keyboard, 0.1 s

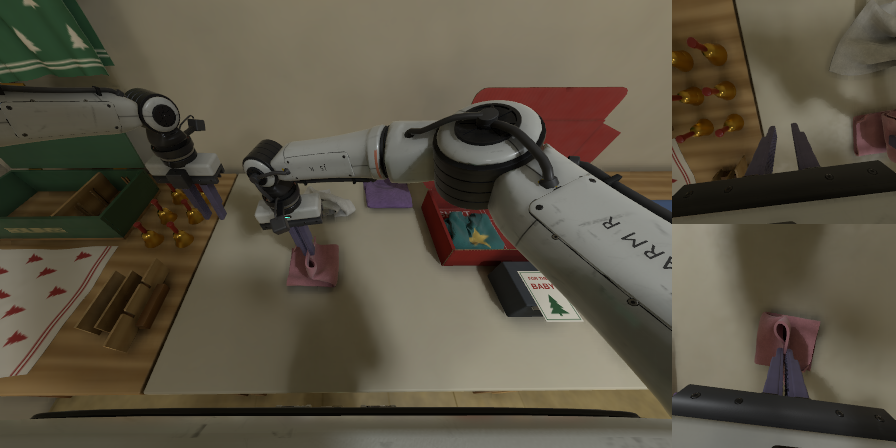R -69 476 316, 17 98 -1, -98 17 0, 4. L -315 427 395, -1 100 0, 100 1 -1, 28. Base. Head 0 50. Camera 551, 0 77 64, 100 0 0

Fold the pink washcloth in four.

R> a6 f6 j2 x4
